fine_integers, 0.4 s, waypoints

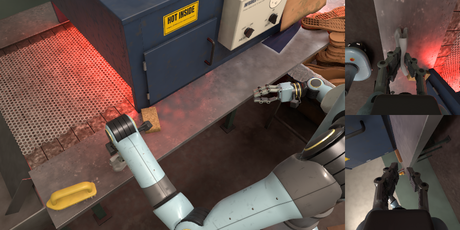R 415 -114 46, 60 77 -23, -37 0 -93, 20. L 496 480 102, 25 0 -97, 97 -4 25, 3. Camera 38 615 934, 47 -36 -81, -61 -79 0
41481,-11400,4639,-16104,8358,-2636,1964,49577,47951,10169,21227,20480,2686,331

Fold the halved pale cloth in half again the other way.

41554,-11430,4644,-16188,8396,-2620,1964,44404,49419,11169,22505,21871,166,567
